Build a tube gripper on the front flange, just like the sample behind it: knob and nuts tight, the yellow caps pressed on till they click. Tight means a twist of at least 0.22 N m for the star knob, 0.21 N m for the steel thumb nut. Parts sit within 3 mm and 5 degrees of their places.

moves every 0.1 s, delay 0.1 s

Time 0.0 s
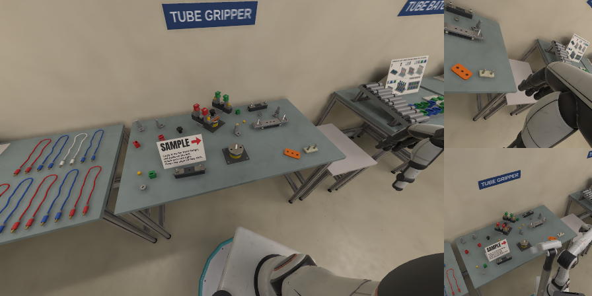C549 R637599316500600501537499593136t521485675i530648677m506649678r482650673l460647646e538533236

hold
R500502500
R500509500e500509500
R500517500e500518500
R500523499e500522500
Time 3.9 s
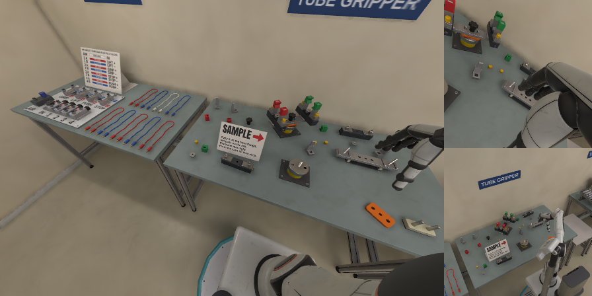C549 R637599316500600500537500593136t521485675i530648677m506649678r482650673l460647646e538532236

Ri494500500m501428470r500439488l503462509
Ri493500499m502429443r503415448l509420487
Rm503458441r503438427l509420448
Rm502486467l505456436
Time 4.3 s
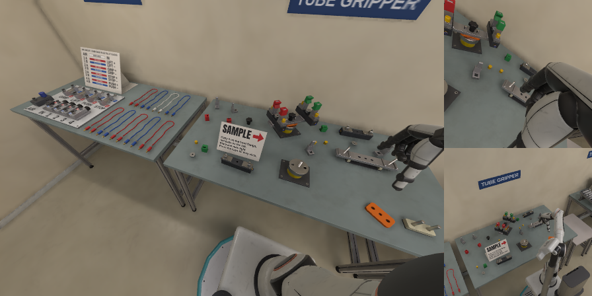C549 R637599316500600500537500593102t521484675i523645677m507569631r484566637l467578644e538532236

Rm501497489r501497478l501492459
Rm500498493l501501487
Rt500501500i499500500r501501494l501502494
R504501497t500507501i500494500
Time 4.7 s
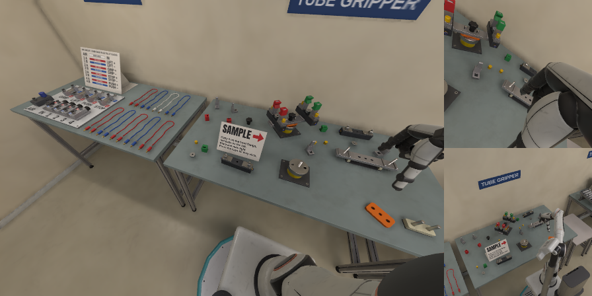C549 R637599316500600501537500593097t521484675i521643678m509563609r486556599l469554589e538533236

R510503493t500512501i500490500r500501496l500501497
R518506488t500515501i501489500
R524509484t500513500i500489499
R533512479t500512500i500489500
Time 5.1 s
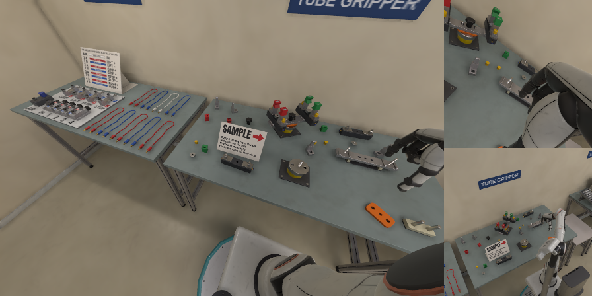C549 R643601312500600501537499593075t522500677i522631678m508562606r486557594l470556585e541532237

R543514474t500512500i500488500
R548516471t500512500i500487500
R551519469t500511500i500488500
R552523467t500510500i500488500
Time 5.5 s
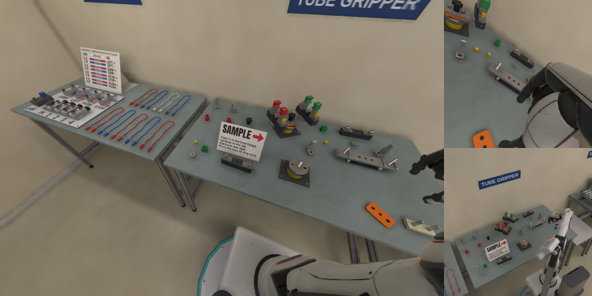C549 R662608301499600501537499593052t522515677i522614678m508562606r486557594l470556585e553532242

R551526466500500499500t500510500i500488500
R546526469t500510500i500488500
R542525473t500510500i500494500
R536526477t500510500i500495500
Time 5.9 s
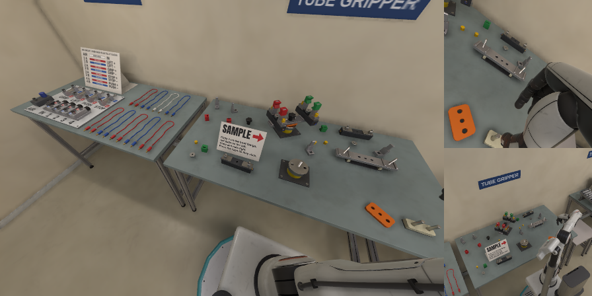C549 R684620287499600501536499593032t522528677i522600678m509561606r486557594l470556585e574536244

R529526481t499500500
R519524487499500498500t500507499i501488498m500500497r500500498l501500498
R510523493t500503500i499498500m500501500r499500500l501500500
R503517498t500504500m500500501r500500501
